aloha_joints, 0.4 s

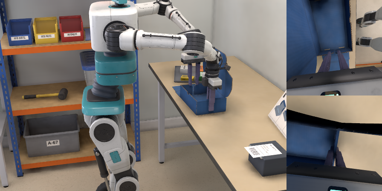R joints 90 19 -117 82 94 -63 53, 489 -97 33, 0 0 -100, 17 -99 0, 9. L joints 93 32 -112 99 88 -68 -13, 453 137 75, 1 -1 -100, -99 -17 -1, 28. Torso joints 392. Base. Camera 26 -1814 857, 7 92 -40, 100 -9 -2
[1.617, 0.556, -1.960, 1.729, 1.544, -1.192, -0.233, 0.22, 1.568, 0.332, -2.046, 1.439, 1.634, -1.101, 0.921, 0.07, 0.392, 0.000, 0.000, 0.000]

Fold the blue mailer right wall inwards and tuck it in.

[1.597, 0.549, -1.970, 1.711, 1.542, -1.182, -0.241, 0.22, 1.573, 0.340, -2.040, 1.439, 1.641, -1.105, 0.909, 0.05, 0.391, 0.000, 0.000, 0.000]
